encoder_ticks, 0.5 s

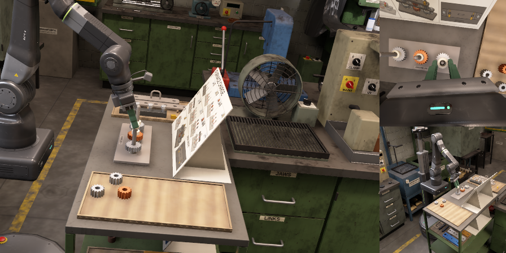R joints 5 17 105 9 39 -24, 480 -82 130, 34 7 -94, 22 -98 0, 27. Torso joints 480. Base. Camera 540 -1416 737, 9 91 -41, 99 -3 13
2110,2241,3242,2155,2492,1772,27,480,0,0,2048

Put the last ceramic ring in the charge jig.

2110,2285,3272,2173,2419,1750,19,480,0,0,2048
